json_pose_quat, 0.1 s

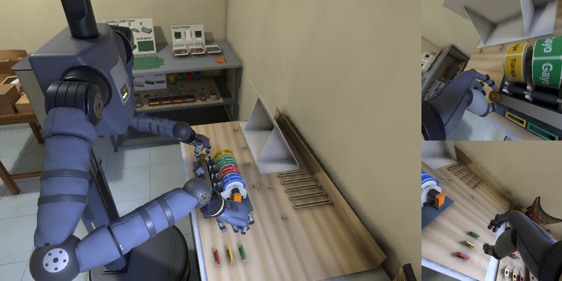R 446 -317 187, 0 0 -100, 99 13 0, 36, tips 15 21 124, 23 72 125, 6 73 125, -10 40 66, -22 39 60. L 363 136 78, 0 0 -100, -61 -79 0, 14, tips 5 -26 124, 25 -66 126, 7 -45 69, -10 -42 62, -21 -41 56. Base. Camera 358 -786 891, 4 78 -62, 100 -5 -1
{"right": {"position": [0.446, -0.317, 0.187], "rotation": [0.001, 0.659, 0.752, 0.000], "gripper": 0.036, "thumb": [0.015, 0.021, 0.124], "index": [0.023, 0.072, 0.125], "middle": [0.006, 0.073, 0.125], "ring": [-0.010, 0.040, 0.066], "little": [-0.022, 0.039, 0.060]}, "left": {"position": [0.363, 0.136, 0.078], "rotation": [0.001, -0.947, 0.322, 0.001], "gripper": 0.014, "thumb": [0.005, -0.026, 0.124], "index": [0.025, -0.066, 0.126], "middle": [0.007, -0.045, 0.069], "ring": [-0.010, -0.042, 0.062], "little": [-0.021, -0.041, 0.056]}, "base": [0.000, 0.000, 0.000]}

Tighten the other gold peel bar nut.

{"right": {"middle": [0.007, 0.073, 0.125], "little": [-0.021, 0.039, 0.060]}, "left": {"gripper": 0.017, "thumb": [0.015, -0.025, 0.124], "index": [0.015, -0.067, 0.126]}}
